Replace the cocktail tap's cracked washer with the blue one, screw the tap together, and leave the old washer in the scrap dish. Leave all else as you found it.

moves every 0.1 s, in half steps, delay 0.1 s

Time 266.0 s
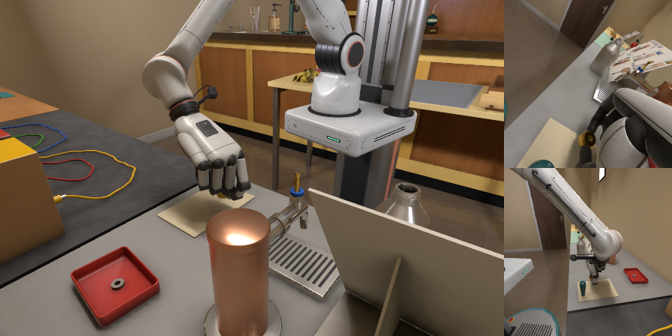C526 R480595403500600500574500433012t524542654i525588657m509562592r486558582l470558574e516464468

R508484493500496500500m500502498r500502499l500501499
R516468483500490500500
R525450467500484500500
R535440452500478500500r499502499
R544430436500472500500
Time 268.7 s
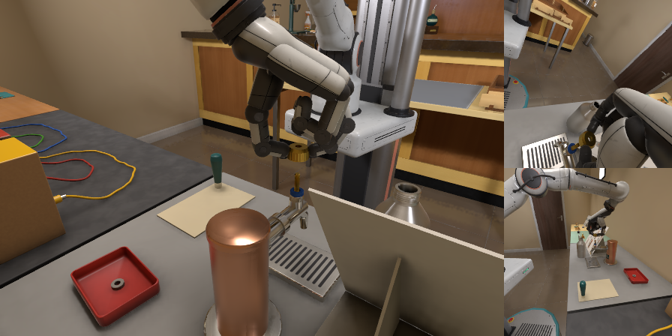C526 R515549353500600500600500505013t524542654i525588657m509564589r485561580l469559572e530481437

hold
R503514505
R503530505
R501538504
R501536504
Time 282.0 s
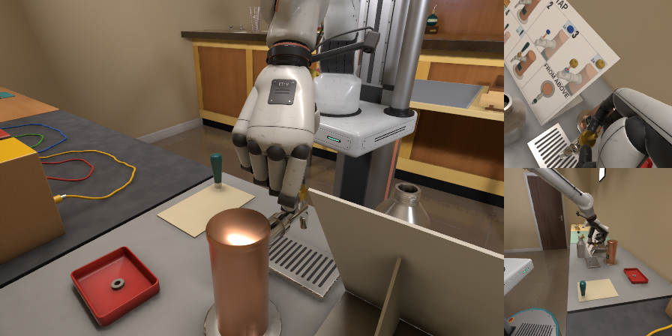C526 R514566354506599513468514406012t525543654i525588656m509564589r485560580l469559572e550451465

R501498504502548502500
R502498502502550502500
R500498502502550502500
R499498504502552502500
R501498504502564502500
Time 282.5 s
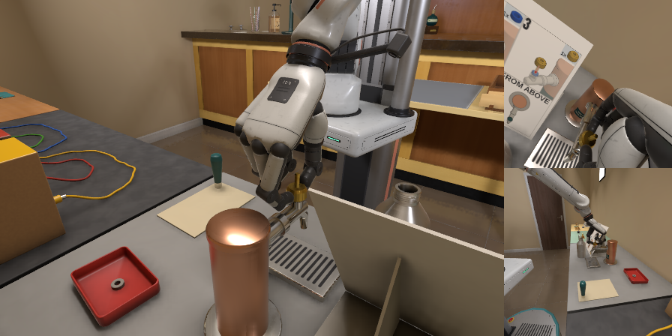C526 R514566355511599509429514431012t524543654i525588656m509564589r485560580l469559572e553451464

R502498502504578503500
R502498502504588503500
R502498502504600501500
R502500502504608501500
R502498502504614501500
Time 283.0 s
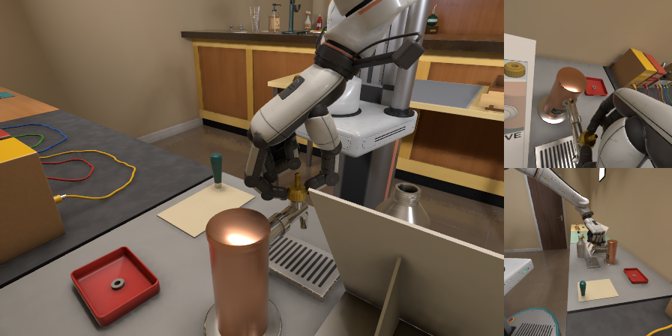C526 R515566355514599499401514500012t524543654i525588656m509564589r485560580l469559572e556456454

R502498502502614498500
R502500500502616498500
R502500500502614498500
R500500500503614496500
R500500498501614496500
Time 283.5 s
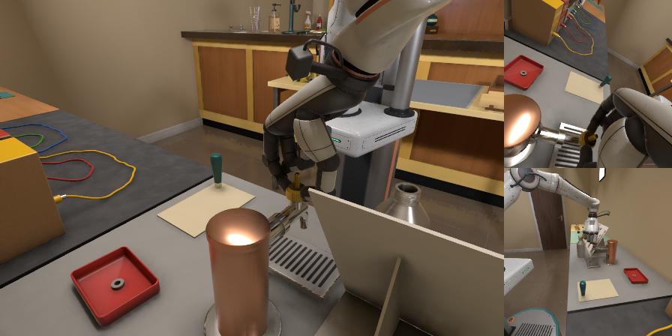C526 R516566354505599487456514588012t523543654i525588657m509564589r485560580l469559572e551475435

R500500498499614496500
R500500498499608496500
R500500500499596496500
R498500500498588498500
R498498500496570497500
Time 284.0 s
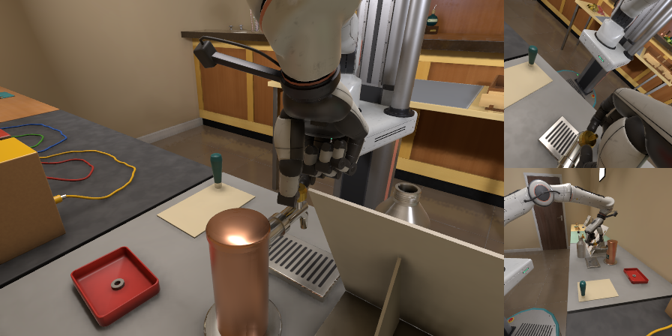C526 R515566353491599489554514583012t523543654i525588656m509564589r485560580l469559572e540489428

R498498502497536495500
hold
R500498502496500497500
hold
hold
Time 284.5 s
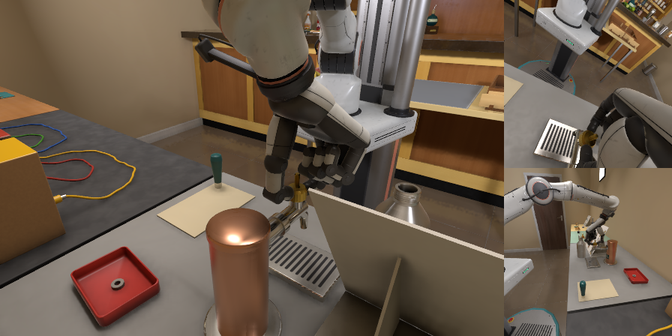C526 R515566353489599492578514561012t524543653i525589656m509564589r485560580l469559572e537488430

Rt501512496i502487494
R499498504498498500500t500502499i500497499
R499498504498496500500t500499500i500501500
R499500504500490498500t500499500i500501500
R499500504500462498500t500498500i500501500
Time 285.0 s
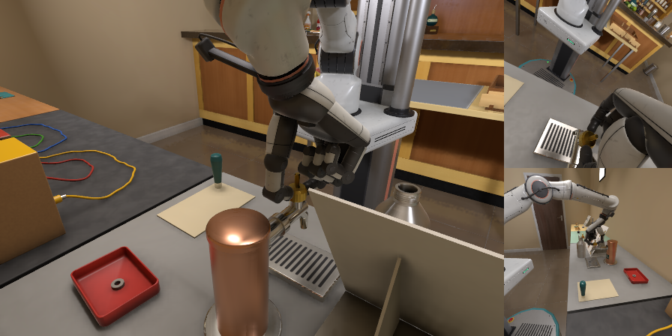C526 R515566353489599491577514562014t524542654i525590657m509564589r485560580l469559572e537487430

R499500504500432500500t500498500i500501500
R501498504500416500500t499493500i499507499m500499505r500499502l501498503
R501498506500404500500t500494500i499507499m500499508r501496505l501497504
R501498506502392502500t500497501m500499508r500498509l501497508
R502498509502388502500i500501500m500500508r500499506l500500505
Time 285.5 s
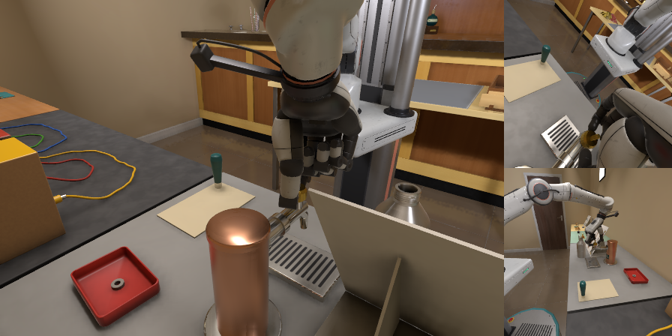C526 R515566353497599485526515596023t523536654i524597656m509563594r486559582l469557575e542487428

R500496508502386502500i500499500m500500504r500500503l501499504
R499496506502386502500m500499507r500500503l501500502
R499496504502384502500i500499500l501500502
R499496504502384502500r500500503l500500503
R499494504500386502500r500500503
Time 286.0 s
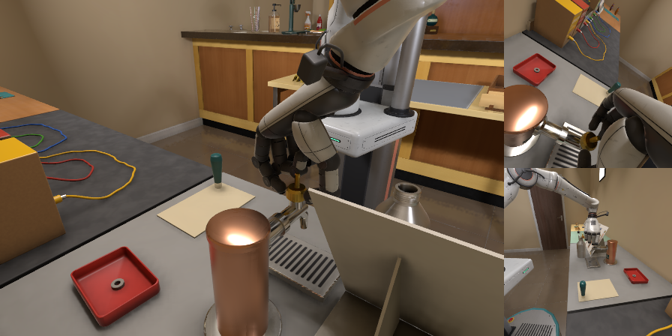C526 R515566354511599491426515566023t523535655i524598656m509562604r486557590l470556581e553468440

R500496502498386502500r500500503
R500496502498388502500l501500501
R500496502498398502500
R500494502498410502500
R500496502496422501500
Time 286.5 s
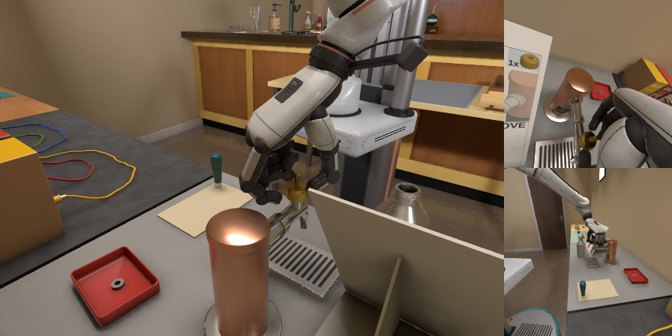C526 R514566355514599506407515467023t523536655i524598656m509562605r486557594l470556584e555454458

R500496502496436499500
R500496502498448500500
R500496502498450500500
R500498502498450498500
R498496502498450498500
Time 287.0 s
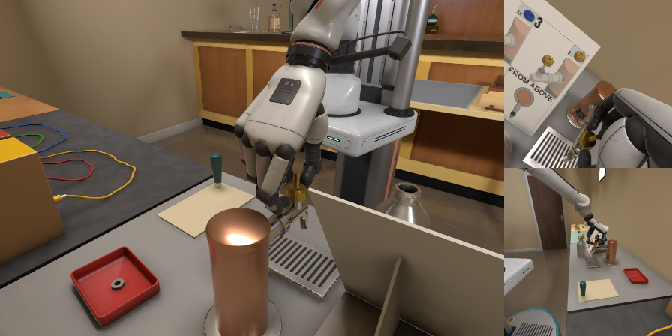C526 R514566354507599512442514420023t523536655i524598656m509562605r486557594l470556584e552451464

R500496500498452498500
R502498500498454498500
R502498502498454498500
R500498502496452497500
R500498500498450498500
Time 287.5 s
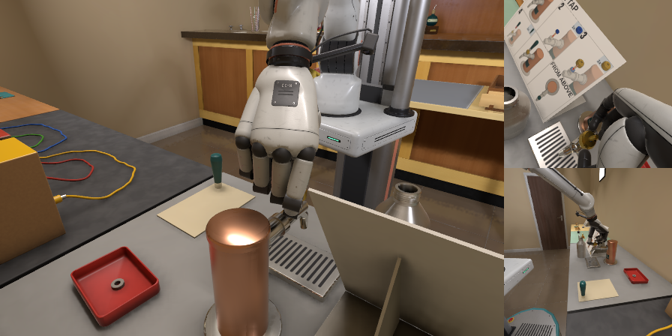C526 R514566354501599515484515402023t523536655i524598656m509562605r486557594l470556584e548452464

R502498500498446498500
R502496500498442498500
R502498502500440498500
R504498503500432498500
R504498501501422496500
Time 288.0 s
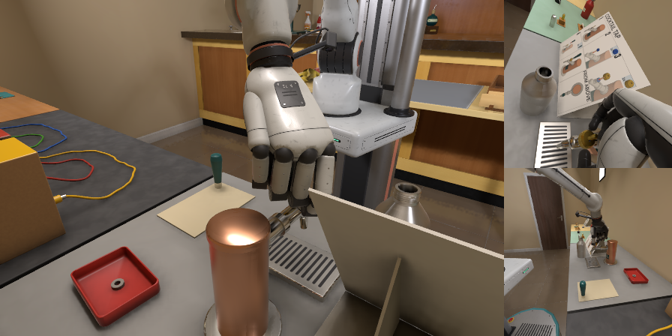C526 R514566354493599513536515408023t523536655i524598656m509562605r486557594l470556584e543456459

R504498501501416496500
R504500503500412498500
R504498503500406498500
R504498503503406496500
R505500503504410499500
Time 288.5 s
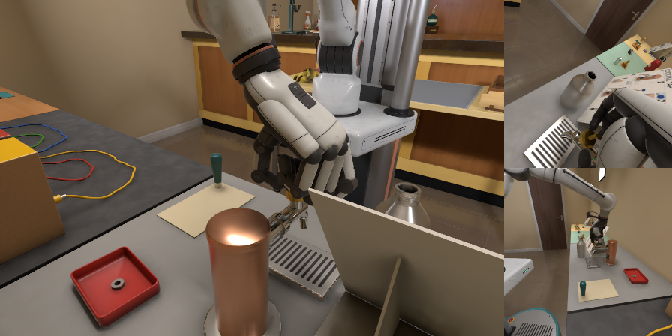C526 R514566353486599503592515463023t523536655i524598656m509562605r486557594l470556584e536468447

R505500503504420499500
R504498503504454499500
R502500502504486499500
hold
hold
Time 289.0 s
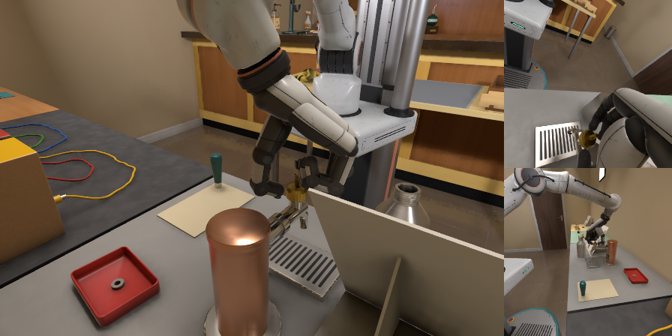C526 R514566353486599496597514518023t523536655i524598656m509562605r486557594l470556584e534479437

hold
Rt500501500
Rt501505500i501495500
hold
Ri501495500
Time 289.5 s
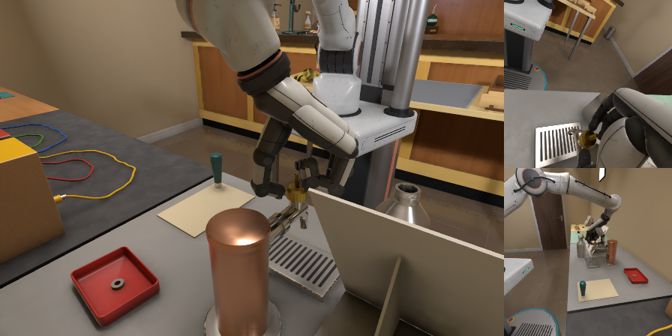C526 R514566353486599498597514518019t524538655i524595656m509562605r486557594l470556584e534480436

Rt500502500i500495500
Ri500495500
Rt500502500i499500500
R500498502500524500500t500502498i501496498m500500499r500500499
R498498502500560500500t501511495i502488494m500500496r500500496l500500497
R497496504498582500500t502518491i504480490m500499495
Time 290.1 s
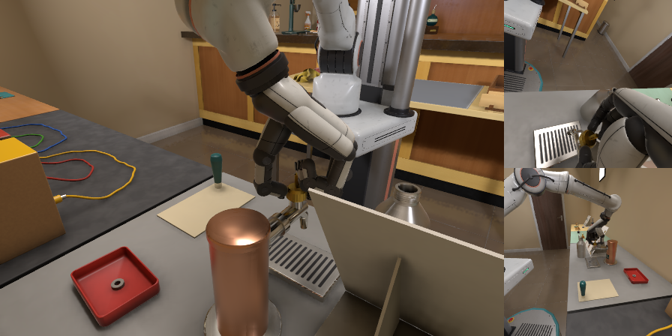C526 R514566353486599500599514504014t524541654i525591656m509562605r486557593l470556584e534479437

R497496504498594502500t503519492i504480490m500500495r500500496l501501496
R497494504496596501500t503521492i504480491m500500495r500500496l501501496
R497494504496592501500m500500496r500500496
R497494504496586501500m500500496r500501496l500501497
R499494504496584501500m500500496r500501496l500501497
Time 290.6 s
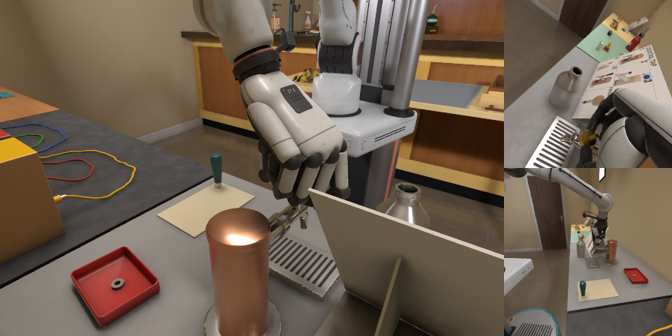C526 R514567353491599513567515427011t524543654i526589655m509561597r486557587l470557578e537463451

R499494506495574503500
R499496504495562503500t503521491m500500496r499501496l500501497
R499496504497556504500
R499494504500556502500m500501497r499501497l500501497
R501496504500554502500
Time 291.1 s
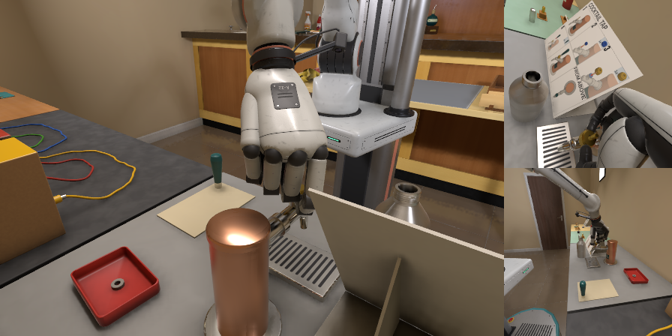C526 R514566354500599514509514401011t524543654i526589656m509562591r486559581l469559574e545454461

R501496504499548504500m500502498r500502498
R502496502499546504500
R502496502500546502500
R501496504500546502500
R501496504502546502500
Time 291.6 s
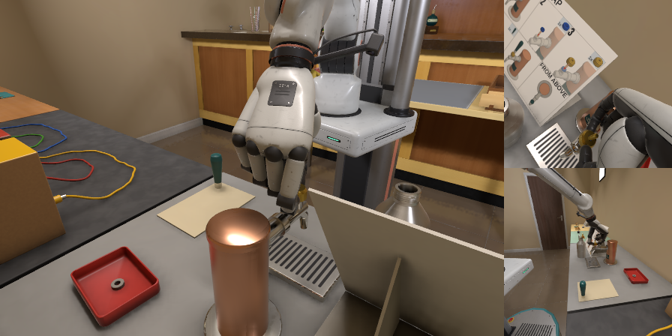C526 R514566355506599512463514408012t524543654i526589656m509564589r486560579l469559572e550451465

R502496502502548502500
R502496502502550502500
R502496502502550502500
R502496502502554502500
R502496502502566500500
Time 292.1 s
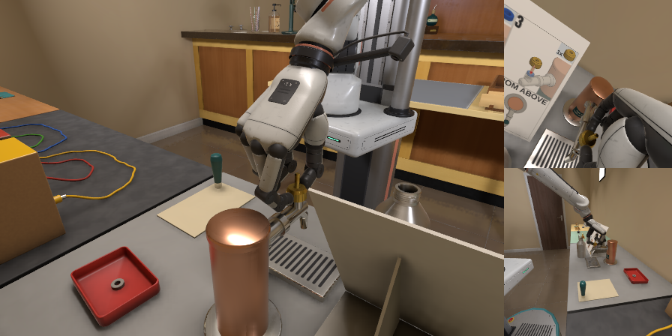C526 R514566355511599508425514436012t524543654i526589656m509564589r486560579l469559572e553451464

R502496502502578500500
R502496502504590501500t504521491r500501500
R502498502504600501500
R502498502504610501500
R502496500504612501500
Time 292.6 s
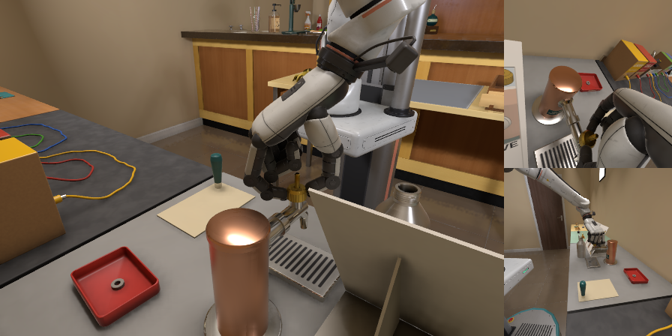C526 R515566355514599497402514513012t524542655i526588656m509564589r486561580l469559572e556457454

R502496500504614499500
R502498500502618498500t505521490
R500498498500616498500
R500498498501618496500
R500498498501614496500
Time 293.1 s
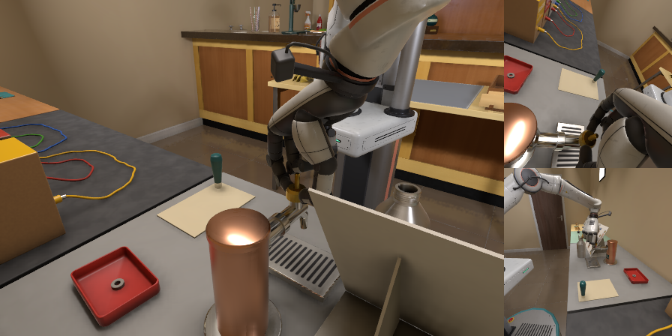C526 R516566354503599486468514594012t524543654i526589656m509564589r486561580l469559572e551475434

R498498498499612496500
R498498500499608496500
R496496499499594496500
R496496501496588497500
R498496502496566497500
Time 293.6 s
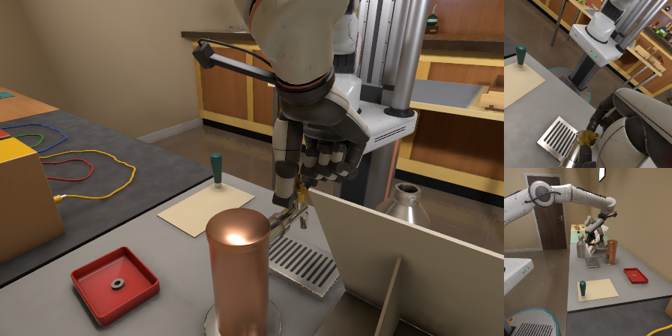C526 R515567353490599491562513577012t525543654i526589656m509564589r486561580l469559572e540490427

R497496504496534497500
hold
hold
Rt503517493i502484493
R497496504498496500500t501507498i500494498
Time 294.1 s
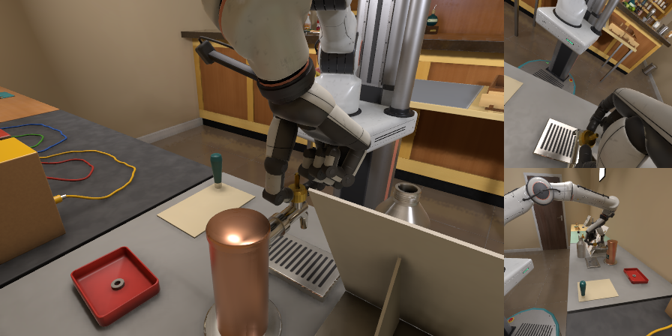C526 R515567353489599492578514561012t525543654i526589656m509564589r486561580l469559572e537488430

Rt500499500i501500500
R499498504498492500500i501501500
R499498506498464500500t500498499i500501499
R499498506498432500500t500498499i499501499
R501498506500416500500t500495500i499505499m500499502r500499501l500499501
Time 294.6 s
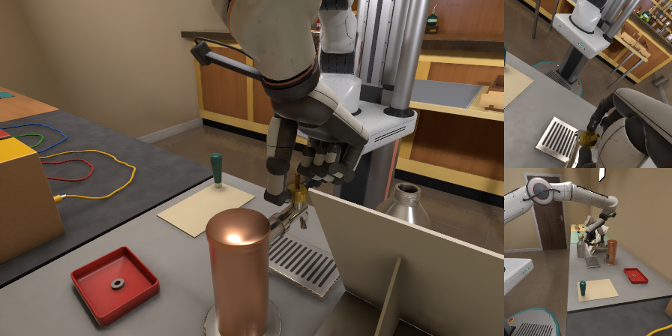C526 R515566353491599489564514575016t525540654i526592656m509564589r486561580l469559572e538488429

R501498506502404500500t499495501i499506500m500499508r500496504l501498505
R501498506502392500500m500499508r500497509l500498504
R501498506502386502500t500499500m500500509r500498509l501498508
R501496506502384502500m500500504r500500504
R499496506502384502500i499500500m500499508r500500503
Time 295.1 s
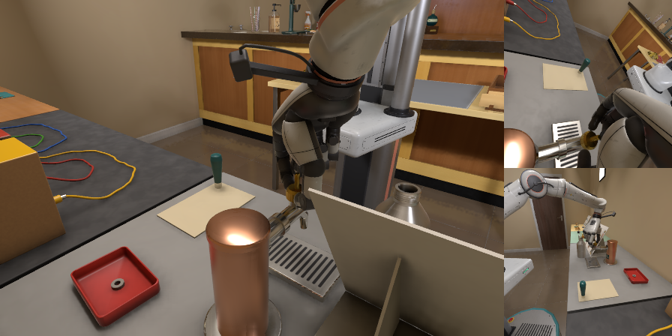C526 R515567354505599486473515595024t524535655i524598656m509563599r486557589l469556579e547481431

R497496505502384502500r500500503l500500502
R499496504500384502500l500500503
R500496502500384502500r500500503
R500496502498382502500l501500502
R500496502498388502500
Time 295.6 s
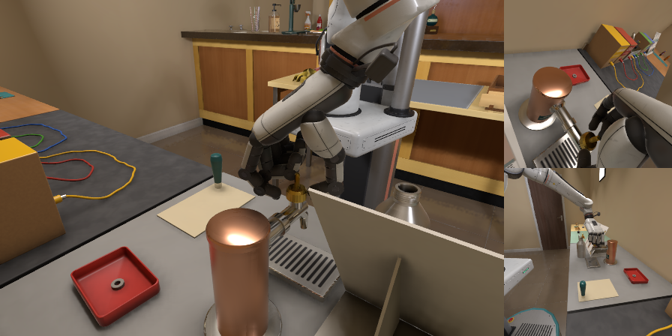C526 R515567354515599499403515518023t524536654i524598656m509562605r486557593l469556584e555461448

R500494502498398502500
R500494500496412501500
R500496500496422501500
R500496502496436499500
R500496502498448500500
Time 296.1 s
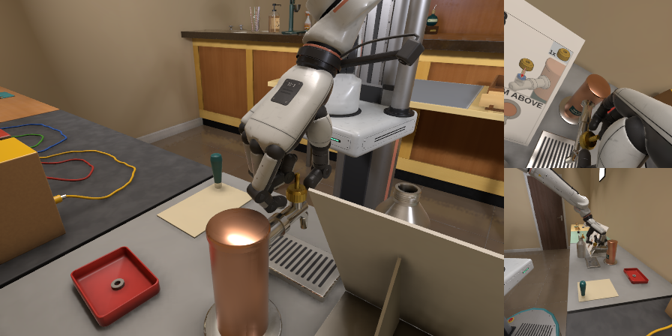C526 R515567355510599510425515436023t524536654i524598656m509562605r486557593l470556584e554452462

R498496502498450500500
R500498502498450498500
R498496502496452497500
R500496502496454497500
R500498502498454498500
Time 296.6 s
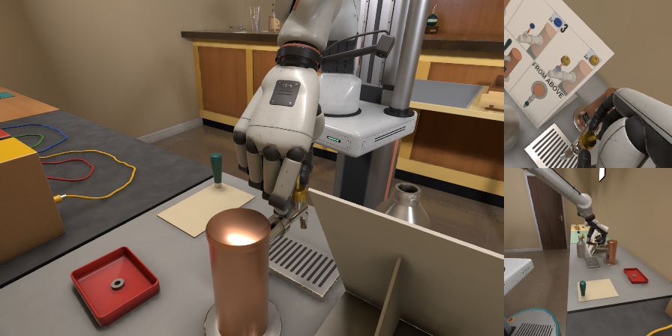C526 R514566354504599514463514408023t524536654i524598656m509562605r486557593l470556584e551451465

R500498500498454498500
R500498500498454498500
R500496500498452498500
R502498502498446498500
R502498500498442498500
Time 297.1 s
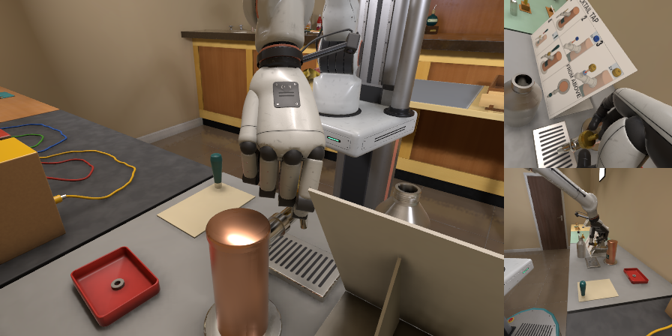C526 R514566354498599514508515401023t524536654i524598656m509562605r486557593l470556584e546453463

R502498500500442498500
R502498500500434498500
R502498500501424496500
R504498503501418496500
R504498503500412498500
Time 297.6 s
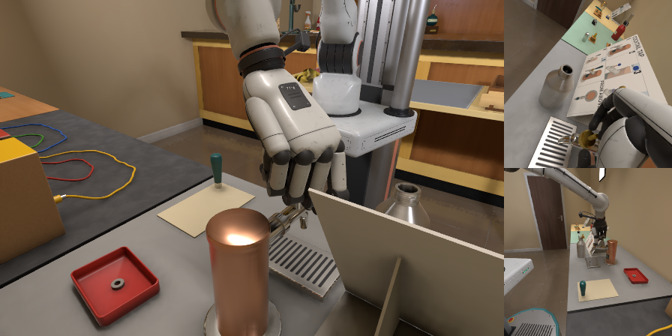C526 R514566353489599510566515426023t524536654i524598656m509562605r486557593l470556584e540460455

R504498503500406498500
R505500503503406496500
R505500503505410497500
R504500503504416499500
R502500502504450499500
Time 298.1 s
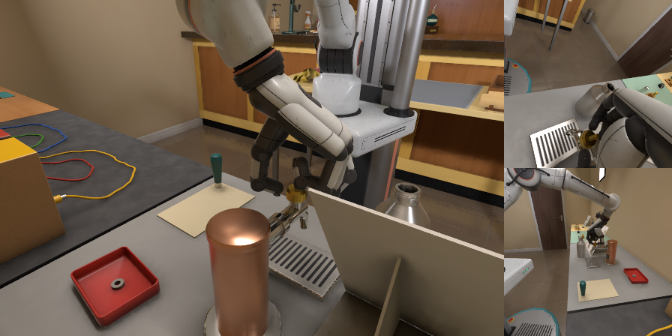C526 R514566353486599498599514503023t524536654i524598656m509562605r486557593l470556584e534474441

R504500501504484499500
R502498502
hold
Rt500503500i500498500
Rt500505500i500495500
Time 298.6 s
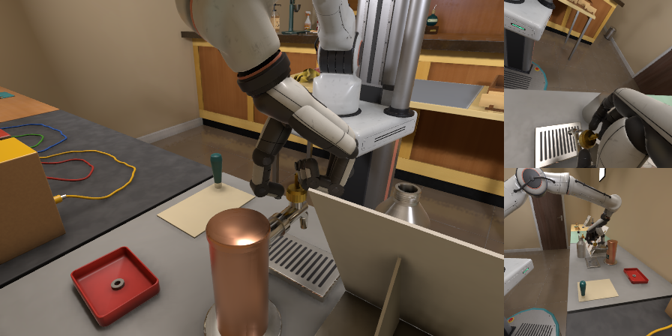C526 R514566353487599497597514518023t524536654i524598656m509562605r486557593l470556584e534480436

hold
Rt500503500i500495500
Ri500495500
Rt500501500
R501498504500506500500t500497500i500499500
R500498502500540500500t500505498i501493497m500500498r500500499l500500498
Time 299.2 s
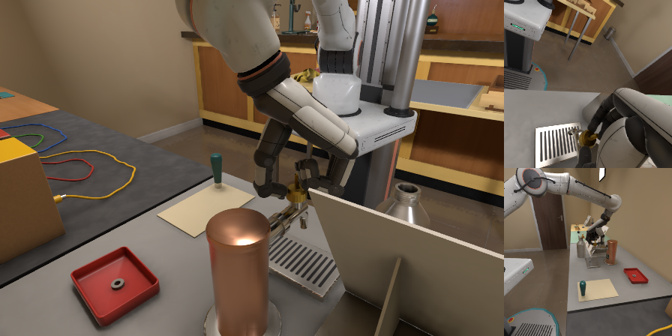C526 R515566353487599498597514518014t524541655i524591657m509562605r486557593l470556584e534480436

R498498502498574500500t502515494i503486493m500499495r500500496l500500496
R496496501498590502500t502521492i504480490l501500496
R496494501498596502500m500500495r500500496l501501496
R497494504496596501500t502520492i503480491m500500495r500500496l501501496
R497494504494590501500r500500496
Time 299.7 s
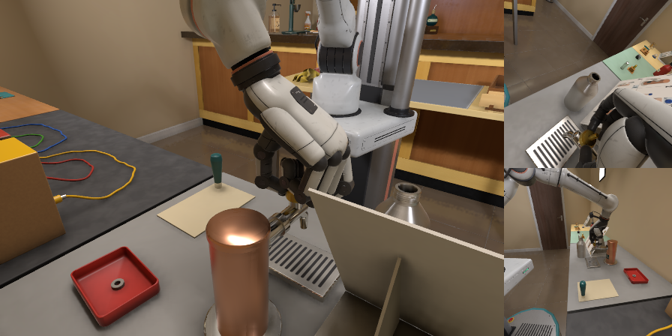C526 R514567353487599509588515454011t524542654i525589655m509561600r486557589l470556580e536468446

R497494504496588501500t503521491m500500496r499501496l500501497
R497494504496578501500m500500496r499501496l500501497
R499494504495570503500
R499496504497566504500m500501496r500501496l500501497
R499496504497560504500
